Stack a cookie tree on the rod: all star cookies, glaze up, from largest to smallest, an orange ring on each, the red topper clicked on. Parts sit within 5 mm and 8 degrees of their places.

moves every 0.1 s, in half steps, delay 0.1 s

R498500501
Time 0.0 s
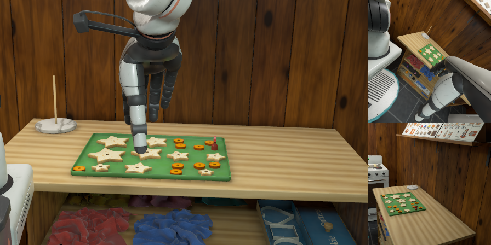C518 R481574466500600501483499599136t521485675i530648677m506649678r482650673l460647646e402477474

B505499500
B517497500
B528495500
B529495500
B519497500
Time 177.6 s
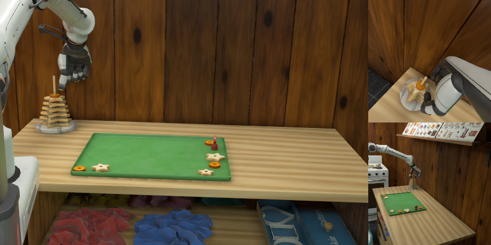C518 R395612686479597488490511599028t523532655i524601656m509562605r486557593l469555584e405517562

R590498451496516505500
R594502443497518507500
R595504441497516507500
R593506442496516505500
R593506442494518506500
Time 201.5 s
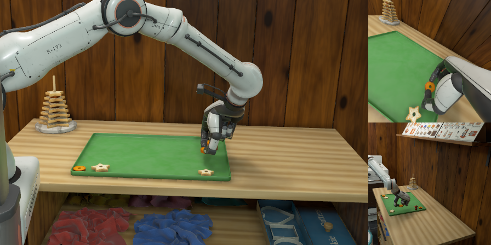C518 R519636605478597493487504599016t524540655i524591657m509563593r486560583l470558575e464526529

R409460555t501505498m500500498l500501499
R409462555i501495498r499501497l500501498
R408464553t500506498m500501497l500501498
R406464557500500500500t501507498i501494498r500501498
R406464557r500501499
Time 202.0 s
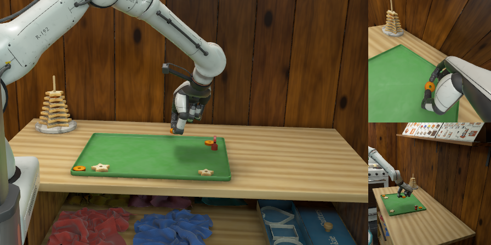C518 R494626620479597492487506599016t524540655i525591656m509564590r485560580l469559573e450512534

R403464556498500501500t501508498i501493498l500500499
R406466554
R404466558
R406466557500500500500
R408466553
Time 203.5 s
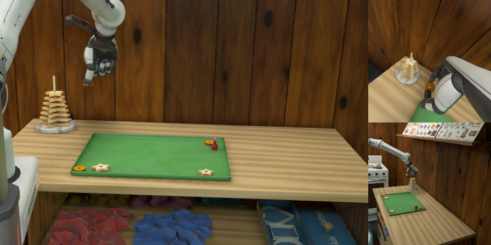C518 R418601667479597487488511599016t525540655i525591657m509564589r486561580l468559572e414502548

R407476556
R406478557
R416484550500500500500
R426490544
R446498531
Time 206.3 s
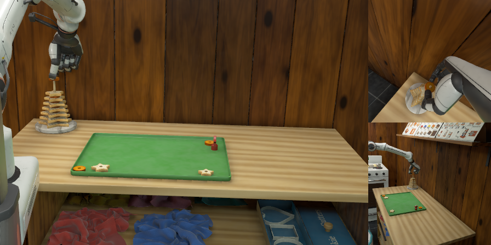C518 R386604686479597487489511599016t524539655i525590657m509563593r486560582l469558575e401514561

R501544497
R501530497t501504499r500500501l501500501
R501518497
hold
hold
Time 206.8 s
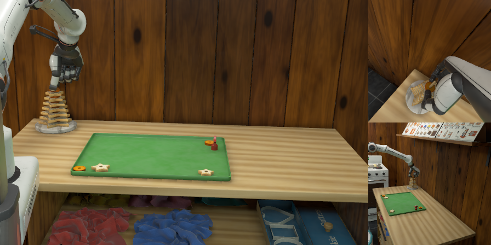C518 R386614686479597487489511599016t524540655i525590656m509563593r486560583l469558576e401517563

hold
R499498498
hold
hold
R499498498
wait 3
Rt500502499i500498499
Rt500501500i500499500
Rt500499500i500501500
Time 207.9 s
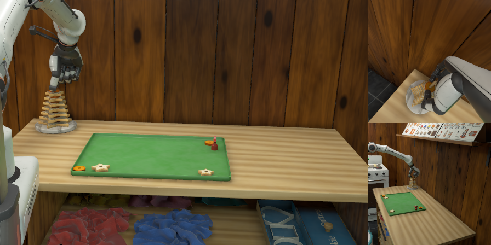C518 R386614686479597487489510599016t524539655i525590656m509563593r486560583l469558576e401517563

Rt500498500i500502500
Rt500497500i500503500
Rt499495500i499506500m500500503r500499502l500499502
Rt499495500i499508500m500499507r500499503l501498504
Ri499506500m500500508l501497504
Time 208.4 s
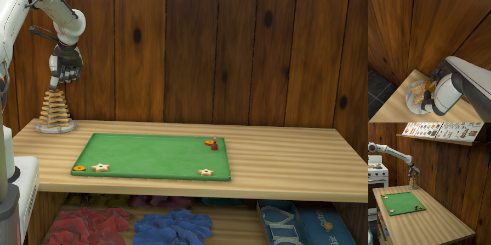C518 R386614686479597487489510599021t524536655i524594657m509563594r486560584l469557576e401517563

Rm500499507r500500503l501498504
Rm500500505r500500503l500500502
Rr500500503l501500502
Rt500501500m500500502r500500503l501500502
R502492499r500500503l501500502
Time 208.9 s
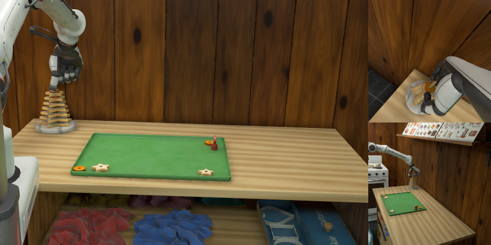C518 R386614686479597487489510599027t523532655i523600657m509562604r486559589l470555581e401517563

R506482499l500501502
R519474500r500499502
R533470500
R541478493500498500500r500499501
R540488482500492500500r500499501
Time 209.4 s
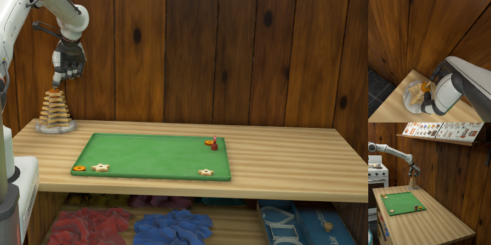C518 R390609686479597487489510599026t523533655i523600657m509562605r486558593l470555584e403516562

R543502459500486500500
R547512435502478499500
R551520416503472501500
R550524410503468501500
R547526409502468499500
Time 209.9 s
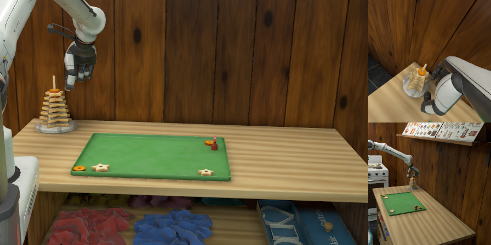C518 R403610674482597487473508596026t523533655i523600657m509562605r486557594l470555584e409509556

R544528409500468500500
R543528407500466500500
R545530406500466500500
R544530404501466502500
R542530405499466503500
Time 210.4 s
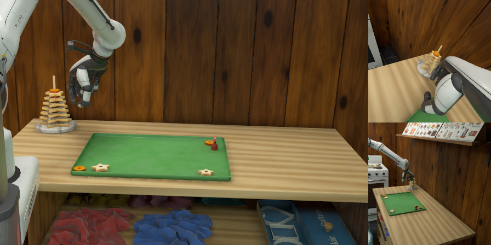C518 R415618649487598486446505584026t523533655i523600657m509562605r486557594l470555584e416503548

R544532404498466501500
R544532404498468501500
R541532403498468501500
R540532406498468501500
R541534408498468501500
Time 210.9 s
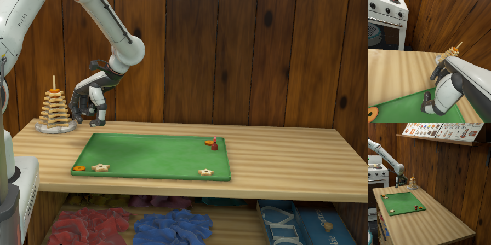C518 R427627624491599485423502564026t523533655i523600657m509562605r486557594l470555584e424501542

R541534408498470501500
R538532415498472501500
R533530425498476501500
R530530434498480501500
R528532440498484501500
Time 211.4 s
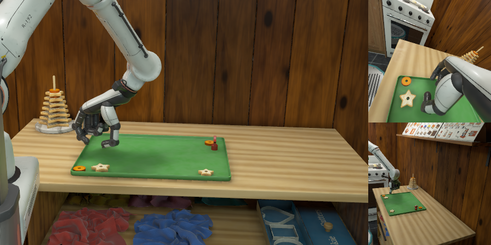C518 R438635601494599486409500542026t523533655i523600657m509562605r486557594l470555584e431501539

R523528450497488499500
R516524466
R509514480497496499500
R504506491
hold
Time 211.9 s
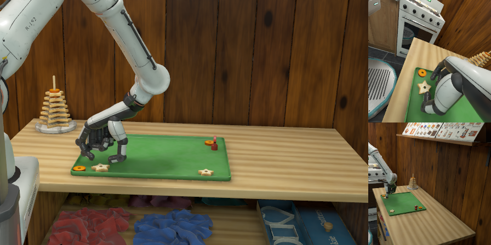C518 R444642590494599485406499533026t523533655i523600657m509562605r486557594l470555584e436504538

hold
R501510497
R503522493500502500500
R501526494
R501522497
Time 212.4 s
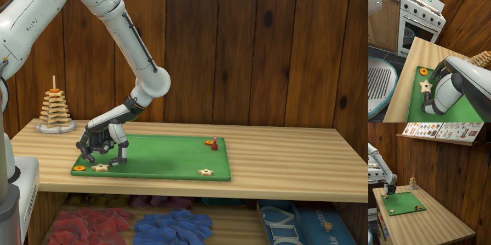C518 R444645590494599484406500533026t523533655i523600657m509562605r486557594l470555584e437505539

hold
R499504498
hold
hold
R499502498t501506500i501495500
R499500498t501512500i501489500
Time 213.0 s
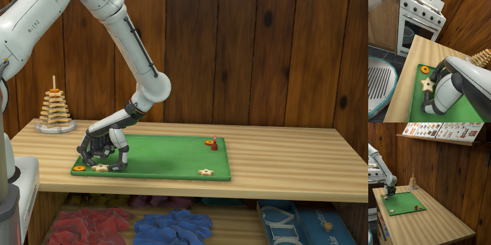C518 R444647589494599485406500534026t524534654i523600656m509562605r486557594l470555584e438507540

Ri501488500
Rt500500499i500500499r500500499
Rt500501498i501499498m500500497r500501497l500501497
Rt500504497i501496497m500499495r500500496l501500496
Rr500500496l501501496
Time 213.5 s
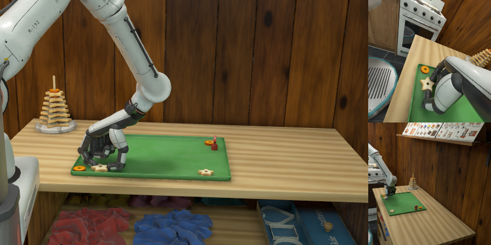C518 R444648589494599485406500533016t524541654i525593655m509562603r486558592l470556582e438507540

Rt500505499i500495499m500500495r500500496l501501496
R497494499t500503500i500497500m500500495r500500496
R497486499t500502500i500498500r500501496l500501497
R499476498m500500496r499501496l500501497
R499466498m500501497l500501497
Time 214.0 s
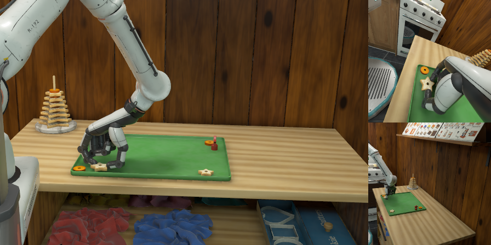C518 R444646590494599485406500533015t524541654i524593656m509561596r486558585l470558577e437506540

R494460506500504500500t501503499i501497499r499501497
R487460517500508500500m500502498r500502498
R477456538500516500500t501504499i501496499r500502498
R466452559500522500500i500496499m500501498r500502498l500501499
R459450573502528499500m500501498
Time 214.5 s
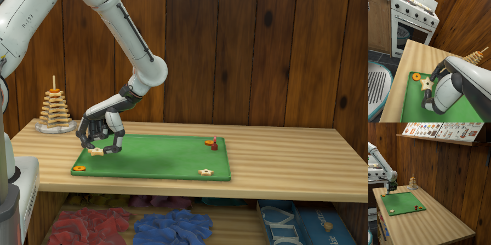C518 R441635596493599485409500542016t525541654i525592656m509563592r486560582l469558574e433501536

R454448581502532499500t500505499i500495499r500501498l500501499
R452446585502534499500t500506498i501494498m500500498l500500499
R452448585503534498500t500507498
R451450587504534500500i501493497m500500499
R451450587504534500500t501508497
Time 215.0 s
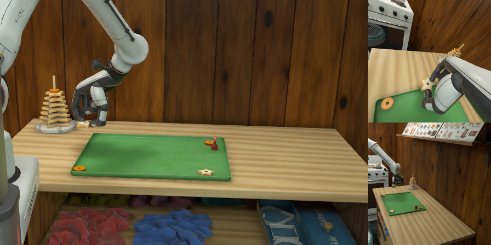C518 R428621619491599487426502567015t524541654i524592656m509564589r486561580l469559573e423496536

R450452586504534500500
R449450588505536497500
R449452588505534497500
R448452590506534499500
R448454590506534499500
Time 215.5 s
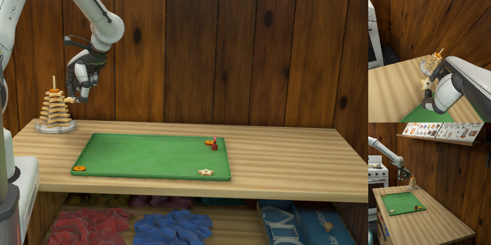C518 R414609643488599491451502587015t524542654i524592656m509564589r486561580l469559573e414494537

R448456590503534498500
R447460592503532498500
R447464592505530497500
R447466592505526497500
R448472587503522498500
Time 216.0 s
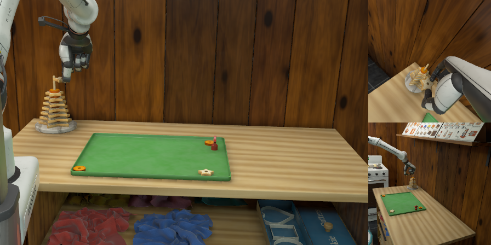C518 R400599668488599494478503598015t524542654i524592656m509564589r486561580l469559573e406497544

R453484579503518498500
R463496566503510498500
R475500546504506500500
R485502528504502500500
R495500510
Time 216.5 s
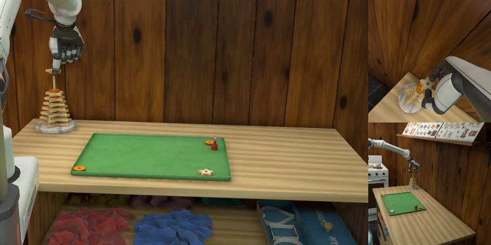C518 R390597686488599496489503599015t524542654i524592656m509564589r486561580l469559573e400507555

hold
hold
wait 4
R502498499
hold
hold
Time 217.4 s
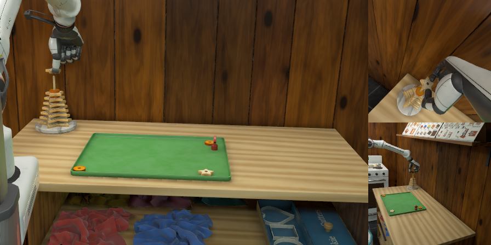C518 R390597687488599497489502599015t524542654i524592656m509564589r486561580l469559573e400507555

R501498497
hold
R501500494
R500502493
R501506494
R501510494
R502514496
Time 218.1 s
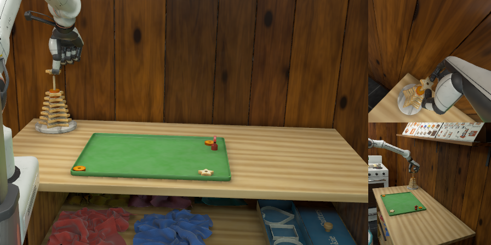C518 R390598686488599497489502599015t524542654i524592656m509564589r486561580l469559573e400507555

R501516497
R499526498
R499534498
R501540497
R501540497
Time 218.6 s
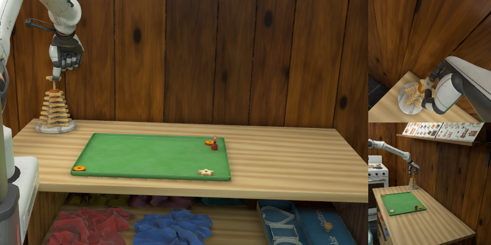C518 R390605686488599497489502599015t524542654i524592656m509564589r486561580l469559573e400509557

R501534497
R501518497
R501504497
R499500498
hold
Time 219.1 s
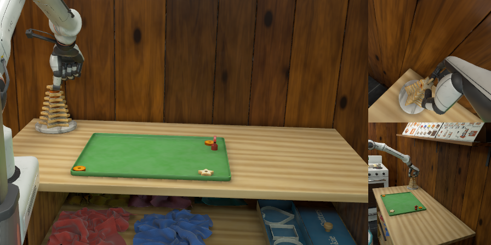C518 R390612686488599497489502599015t524542654i524592656m509564589r486561580l469559573e400511558

hold
R501498497t501505498i501495498
Rt500502499i500498499
Rt500499500i500501500
Rt500499500
Rt500498500i500502500
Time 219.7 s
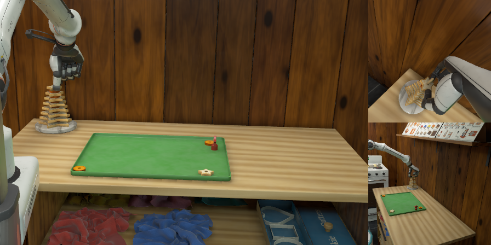C518 R390612686488599497489502599017t524540654i524593656m509564589r486561580l469559573e400511558

Rt500498500i500502500
Rt499494500i499506500m500499502r500499502l500499502
Rt499494500i499506500m500499508r500498506l500500504
Rm500497511r500498505l501498507
Rm500498510r500498509l501499504
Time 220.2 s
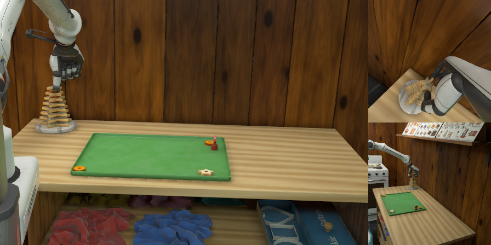C518 R390612686488599497489502599026t524534654i523600656m509563595r486559584l468559576e400511558

Rm500500507l502497505
Rm500501505r500499507l501498504
R502496499r500500503l501498504
R504488500r500500502l500500503
R511478498
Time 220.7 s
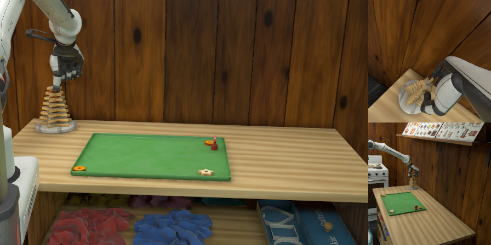C518 R390612686488599497489502599027t523533654i523600656m509562605r486557593l470555583e400511558

R525470498
R538470500
R540482489500494500500
R535496469501488502500
R535510443499478503500
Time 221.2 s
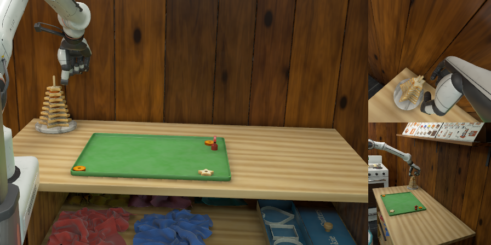C518 R398606685489599497486501599027t523533654i523600656m509562605r486557594l470555585e403509557

R536518421498470504500
R537524408497466502500
R532526404497464502500
R528530405495464503500
R527532403495464503500
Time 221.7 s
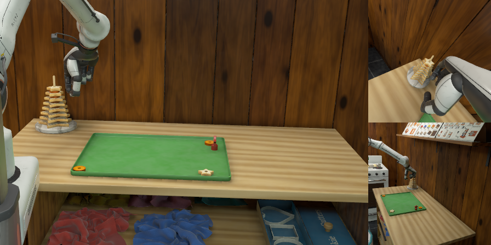C518 R407612662489599493458501591027t523533654i523600656m509562605r486557594l470555585e410502549

R527530403495462503500
R526530401493462504500
R524532400493462504500
R524532402492464503500
R523532401492464503500
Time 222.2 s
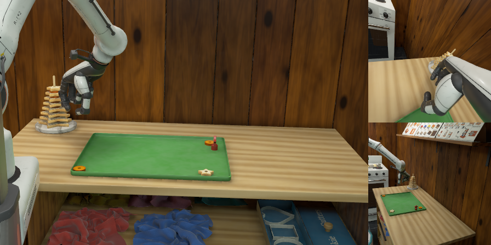C518 R414621636490599488430501571027t523533654i523600656m509562605r486557594l470555585e416499544

R523534401492462503500
R524534400491462501500
R524536400491464501500
R524536400493466500500
R522534406493468500500
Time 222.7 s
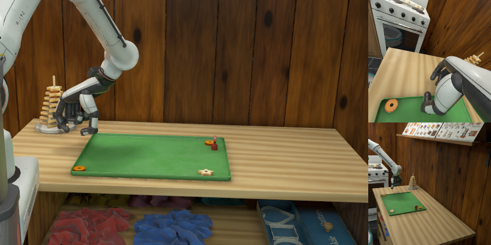C518 R421630610494598482410502544027t523533654i523600656m509562605r486557594l470555585e421499541

R521534413493470500500
R519532425493474500500
R519532432494478499500
R517530440494484499500
R514526454496490500500
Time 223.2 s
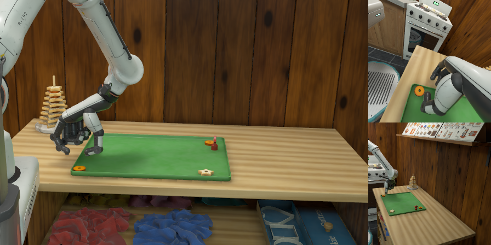C518 R427639589499598479402503521027t523533654i523600656m509562605r486557594l470555585e425499539

R506520472
R503510486
hold
hold
hold
R501496497498502497500
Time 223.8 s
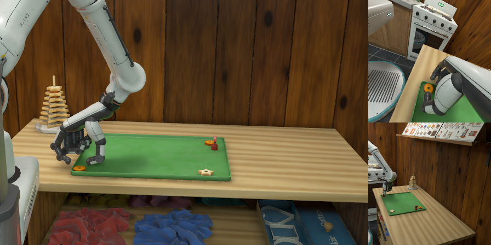C518 R428642584499597477402503519027t523533654i523600656m509562605r486557594l470555585e427500540

R503490498495508496500
R507482496490514495500
R513476494484520493500
R515472493480526494500
R515468493477530493500
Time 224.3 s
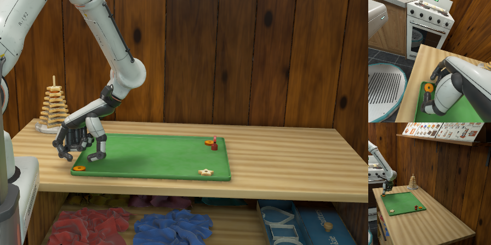C518 R430639583500595470404509528027t523533654i523600656m509562605r486557594l470555585e426499538

R517468494477532493500
R516468495478532495500
R514474496479528497500
R514476496482524497500
R510482496487518499500
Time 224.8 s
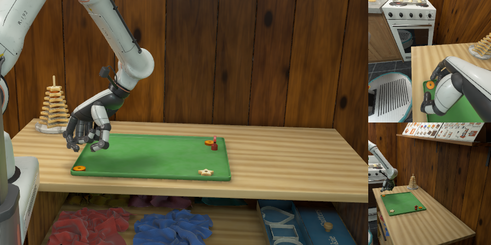C518 R434630581493587452416521550027t523533654i523600656m509562605r486557594l470555585e427498536

R505488497492510498500
hold
hold
R499500498500500500500
hold
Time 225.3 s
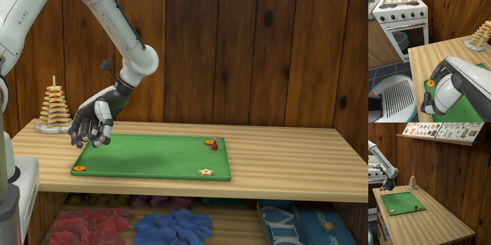C518 R435628580489584446421526556027t523533654i523600656m509562605r486557594l470555585e428498536

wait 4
R497498499
hold
hold
hold
R502506496t498495507i498504507
R504512495t496492515i498510517
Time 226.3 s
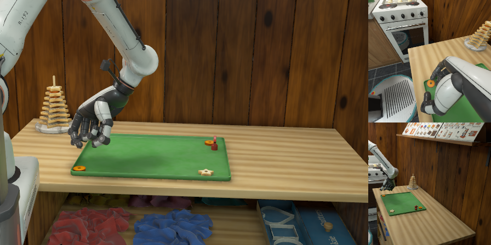C518 R435628580489584446422526556027t523533655i523601657m509562605r486557594l470555585e428498536

R506516494t498488519i499510518
R506518494t502489513i500507511
R506518494t502494506i500506505
R506518494t501497502
R505518497t500499501
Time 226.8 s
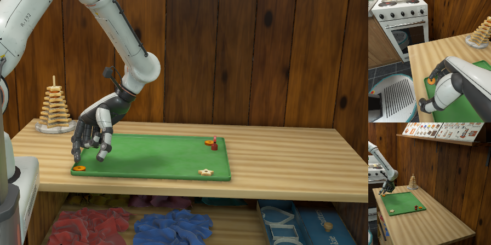C518 R437633579489584446421526556050t523518676i521616677m509562605r486557594l470555585e430500537

R503518498t500498500
R506514501t499498500
R509508504
R517502508
R524500511
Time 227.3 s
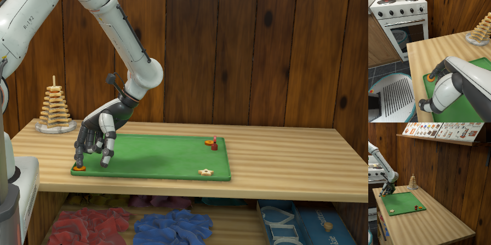C518 R439637580489584446422526556052t522516676i521617678m509562605r486557594l470555585e432503539

R529498512
R529498512
R526500512
R526498512
R526498512
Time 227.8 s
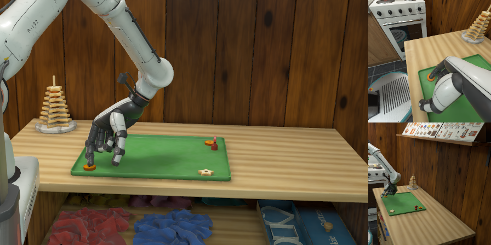C518 R447637584489584446421526556053t521516676i521617678m509562605r486557594l470555585e436506541

R522496510
R513486506500500500500
R506474501
R500470500
R499470498
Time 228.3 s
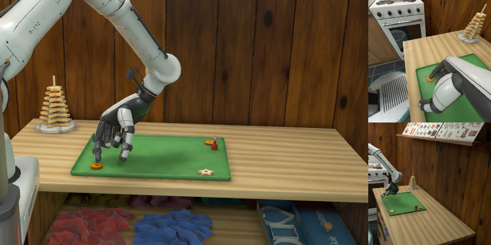C518 R451634586489584446421526556053t521516676i521617678m509562605r486557594l470555585e438508542

R499480498
hold
R499500498
hold
Rt500504500i500497500
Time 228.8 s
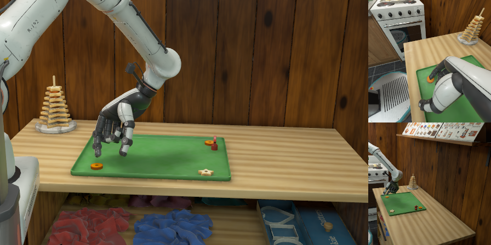C518 R451631586489584446421526556053t521516676i521617678m509562605r486557594l470555585e437506540

R494502499504502500500t500507497i500492492
R489506502509502499500t501511489i501488484
R482512504514504500500t501511481i502488480
R475520506522508501500t501505487i501497491
R468528506528510499500t500502491i501498494
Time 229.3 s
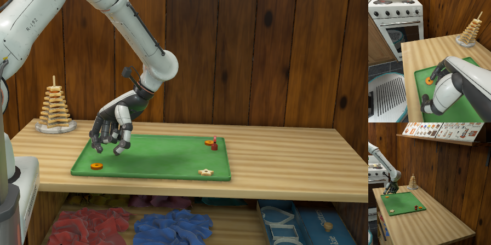C518 R448633587488587453423521560031t523530661i523601659m509562605r486557594l470555585e436505539

R465530508534512498500t501503497i501498498
R466528510531512497500t500503498i500498498
R474522507527510497500t502502498
R482516504520508497500t500501498
R488508500513506499500
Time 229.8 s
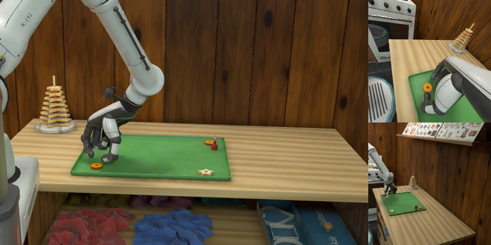C518 R440641591486596477430507571027t524533656i523600657m509562605r486557594l470555585e433499534

hold
R497500499
hold
hold
hold
R500510496
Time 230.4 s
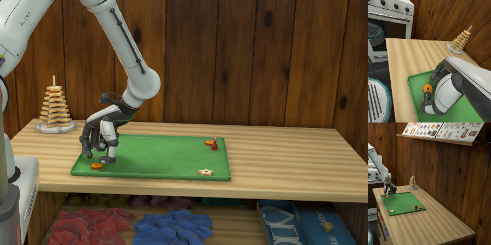C518 R439642591486597481431504572027t523533655i523600657m509562605r486557594l470555585e433498533

R501524494
R500528496
R499522498
R499510498502500499500
hold
